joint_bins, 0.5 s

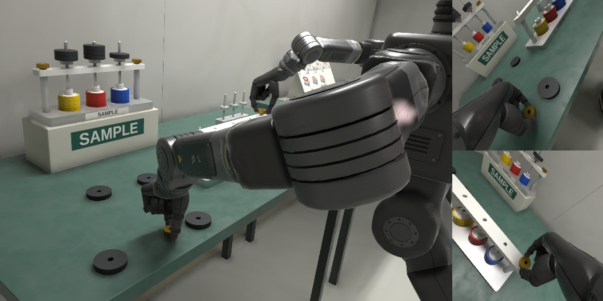R joints 91 48 -87 119 59 -71 59, 467 -127 1003, 1 0 -100, 96 29 0, 12, tips 13 27 124, 16 64 125, 7 45 70, -10 42 62, -22 41 56. L joints 92 100 -117 121 82 -31 -9, 328 391 867, 0 0 -100, -87 49 0, 12, tips 15 -28 124, 15 -65 125, 7 -45 63, -10 -43 56, -22 -42 51. Torso joints 310. Base. Camera -119 847 1272, 55 -76 -35, -79 -61 9

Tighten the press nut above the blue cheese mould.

128 128 128 128 128 128 128 50 121 116 130 131 139 131 128 128 128 128 128 128 128 128 128 128 128 128 128 128 128 128 0 128 128 128 128 128 128 128 128 128 128 128 128 128 128 128 128 128 128 128
